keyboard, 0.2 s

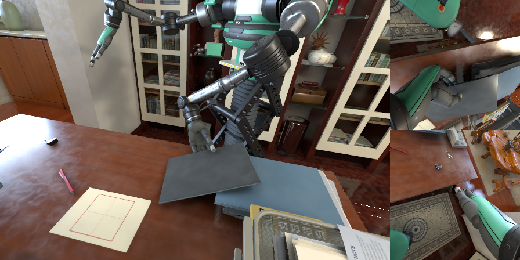R -357 166 880, 32 94 13, -88 34 -33, 30, tips 55 104 75, 27 144 96, 5 153 102, -18 145 97, -39 120 89. L 81 391 514, 37 12 -92, -12 -98 -17, 17, tips 15 -29 124, 21 -61 126, 4 -62 125, -12 -62 122, -27 -65 109. Camera 446, 2 51 86, 100 -5 0

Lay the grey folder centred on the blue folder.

R> little 0 1 -1 L> r2 k2 x8 thumb 0 -2 0 index 0 4 0 middle 0 3 0 ring 0 4 0 little 0 3 0
